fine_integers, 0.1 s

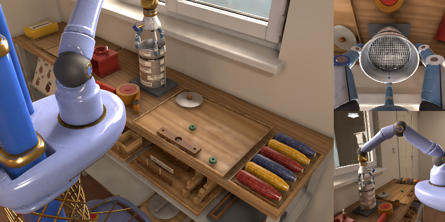R 583 193 946, 0 0 -100, 49 87 0, 118, tips 0 -67 148, 58 32 148, -58 33 148. Base. Camera -382 -800 1591, 59 55 -59, 68 -74 -2
58312,19254,94636,8018,30335,2,11759,0,-6721,14776,5821,3249,14836,-5783,3284,14786,0,0,0

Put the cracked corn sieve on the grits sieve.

58209,19252,94505,8017,30331,7,10230,0,-4453,14865,2822,1537,14830,-2678,1413,14683,1,-2,-1
